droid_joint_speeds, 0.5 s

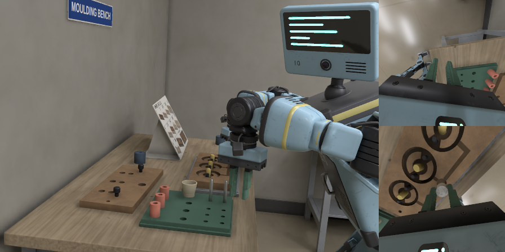R joints 132 65 -106 123 -91 86 -80, 434 -316 80, 7 -7 -99, -68 -74 1, 28. L joints 152 74 -113 112 -77 97 -78, 428 402 172, 0 0 -100, 91 -42 0, 21. Torso joints 407. Base. Camera 489 1351 519, 8 -98 -19, -99 -9 6

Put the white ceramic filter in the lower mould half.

[-0.05, 0.00, -0.02, 0.00, -0.06, -0.05, 0.01, 0.99, 0.00, 0.00, 0.00, 0.00, 0.00, 0.00, 0.00, 0.80, 0.000, 0.000, 0.000, 0.000]
